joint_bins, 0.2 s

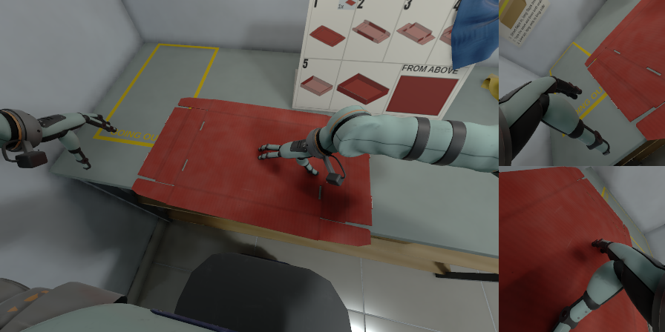R joints 82 51 -78 114 88 -52 17, 444 -15 775, 0 -3 -100, 19 98 -3, 81, tips 13 -32 89, 22 118 84, -4 127 85. L joints -38 75 57 139 96 -76 53, 356 410 900, 0 -1 -100, -100 0 0, 81, tips 13 10 103, 18 -89 104, 3 -89 105. Torso joints 148. Base. Head 12 48. Camera 196 18 1237, 44 14 -89, 20 -98 -5

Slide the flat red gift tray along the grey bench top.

124 142 129 134 134 132 115 254 128 128 128 128 127 129 134 125 130 128 128 128 128 128 128 128 255 128 128 128 128 128 128 128 128 128 128 128 128 128 128 128
